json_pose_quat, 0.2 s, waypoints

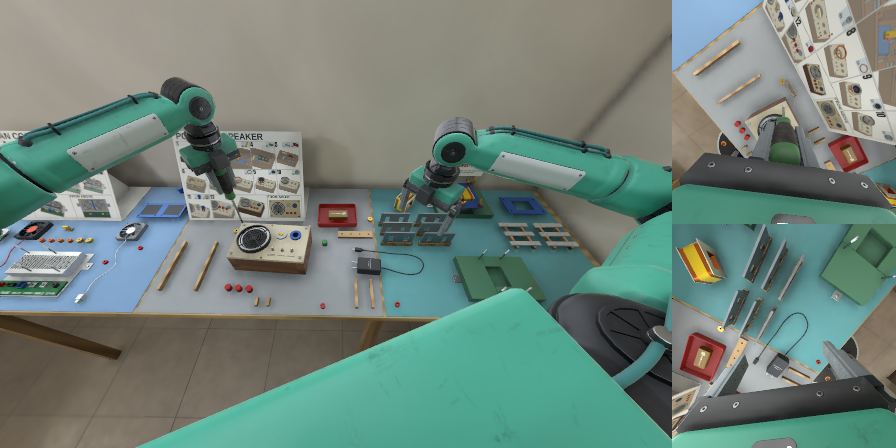R 425 -373 184, 0 0 -100, -94 -34 0, 110. L 666 85 232, 3 3 -100, 47 -89 -1, 29. Base. Head -20 49. Camera 129 -29 610, 62 -23 -75, -34 -94 0
{"right": {"position": [0.425, -0.373, 0.184], "rotation": [0.002, -0.819, 0.574, -0.001], "gripper": 0.110}, "left": {"position": [0.666, 0.085, 0.232], "rotation": [0.011, -0.971, -0.239, -0.021], "gripper": 0.029}, "base": [0.000, 0.000, 0.000], "head": [-0.351, 0.849]}

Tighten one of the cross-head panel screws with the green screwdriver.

{"right": {"position": [0.425, -0.373, 0.185]}, "left": {"position": [0.665, 0.087, 0.231], "rotation": [0.010, -0.881, -0.473, -0.018], "gripper": 0.000}, "head": [-0.352, 0.849]}
